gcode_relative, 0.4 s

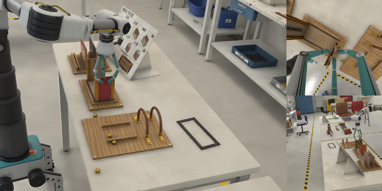R 405 -361 127, 2 8 -100, -14 -99 -8, 31, tips 0 -28 200, 16 9 199, -16 9 199. Base. Camera -89 -1647 909, 41 75 -53, 90 -43 8

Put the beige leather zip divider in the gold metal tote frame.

G91 G1 X0.0 Y0.0 Z0.0 A0.0 B0.0 C0.0 S26.2
M100 (thumb) 0.0 8.1 -1.3
M100 (middle) -1.0 0.1 0.0
